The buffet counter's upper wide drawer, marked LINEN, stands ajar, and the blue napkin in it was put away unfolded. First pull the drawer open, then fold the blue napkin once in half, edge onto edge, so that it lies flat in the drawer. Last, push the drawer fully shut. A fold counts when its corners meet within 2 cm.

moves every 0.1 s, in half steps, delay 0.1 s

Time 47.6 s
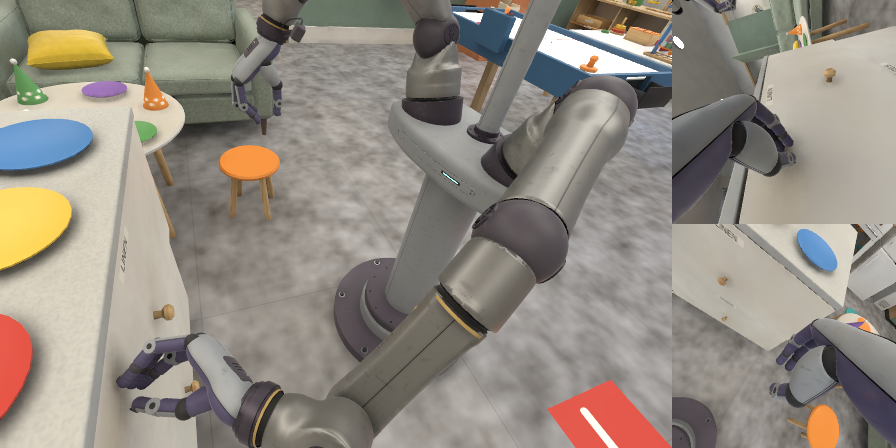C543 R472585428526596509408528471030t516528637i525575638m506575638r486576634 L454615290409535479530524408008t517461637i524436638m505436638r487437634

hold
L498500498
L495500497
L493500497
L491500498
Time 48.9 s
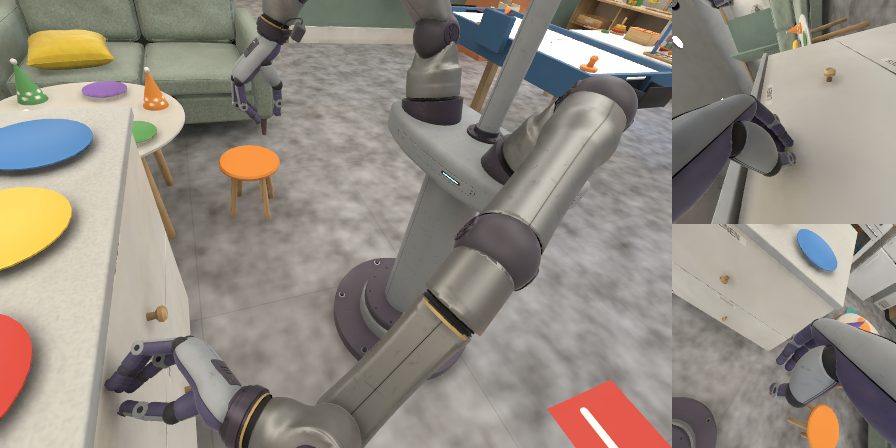C543 R472585428526596509408528471030t516528637i525575638m506575638r486576634 L451615289408535479530524408008t517461637i524436638m505436638r487436633

Lr500498502
hold
hold
hold
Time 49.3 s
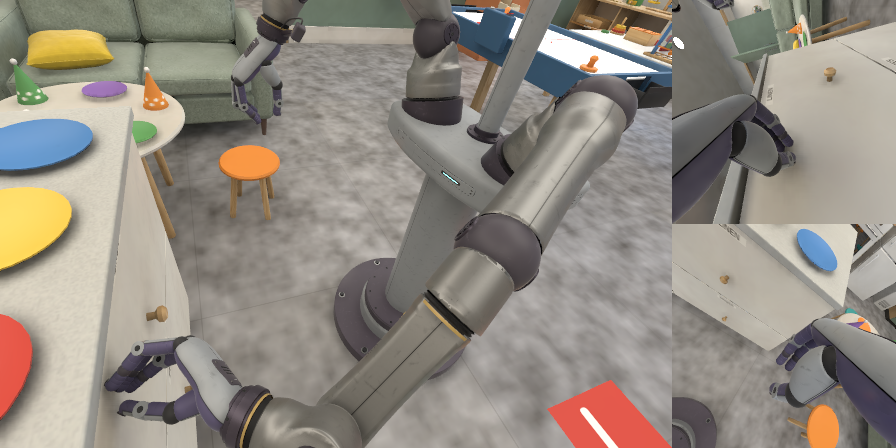C543 R472585428526596509408528471030t516528637i525575638m506575638r486576634 L451614289408534479530524408008t517461637i524436638m505436638r487437633

L498502500r500498502
Li500499500m500499500r500496502
L502502502t500506500i501494500m500494500r499494501
L511500504t500512500i501488500m500488500r499486501
L527494511t500514500i501486500m500488500r498482500
L546490518t500510500m500491500r499490499
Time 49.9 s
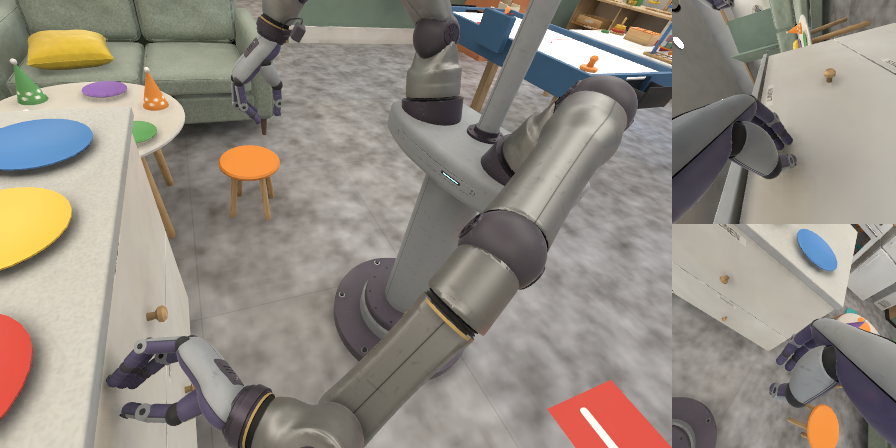C543 R472585428526596509408528471030t516528637i525575638m505575638r486576634 L452615289408534479530524408020t517467637i524430638m506430638r487430635

L563488522m500495500
L572486527
L573484529
L564486526
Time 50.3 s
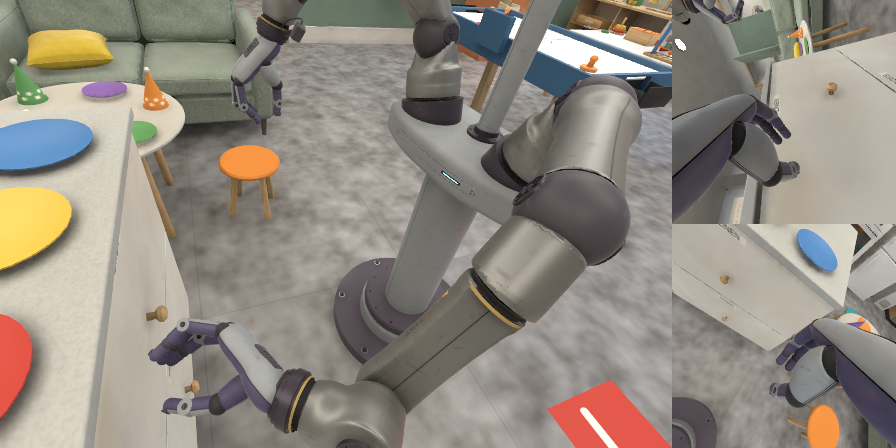C543 R472585428526596509408528471030t516528637i525575638m505575638r486576634 L465612294408534479530524408039t516476637i525421638m505420638r486420634

L548490519
L531494512
L518496507
hold
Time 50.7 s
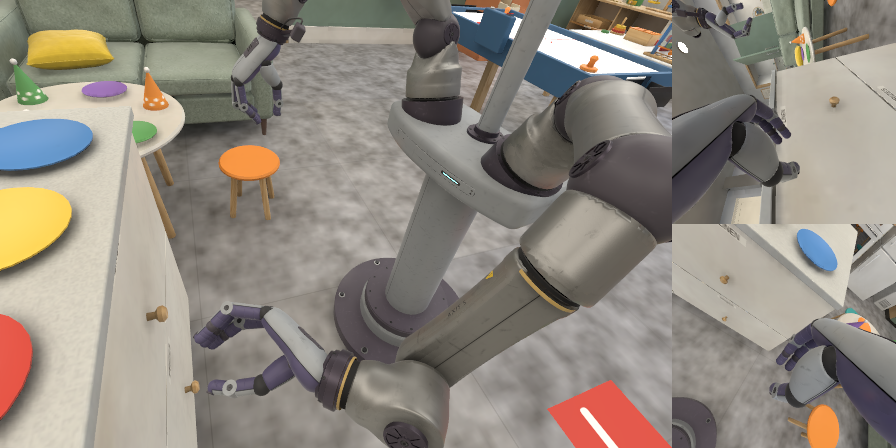C543 R472585428526596509408528471030t516528637i525575638m505575638r486576634 L476610298409534479530524408039t516476637i525420638m505420638r486420634

hold
hold
hold
hold
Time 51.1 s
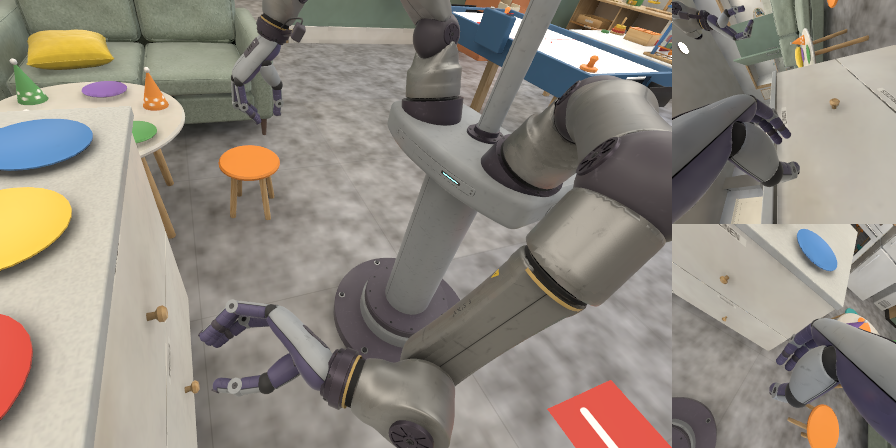C543 R472585428526596509408528471030t516528637i525575638m505575638r486576634 L476609299409535479530524408039t516476637i525420638m506420638r486420634

hold
hold
hold
hold
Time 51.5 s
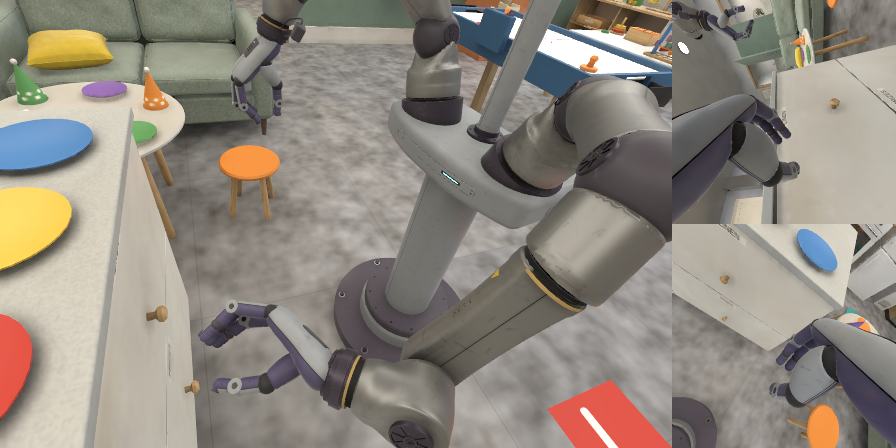C543 R472585428526596509408528471030t516528637i525575638m505575638r486576634 L476610299409535479530524408039t516476637i525420638m506420638r486420634

done
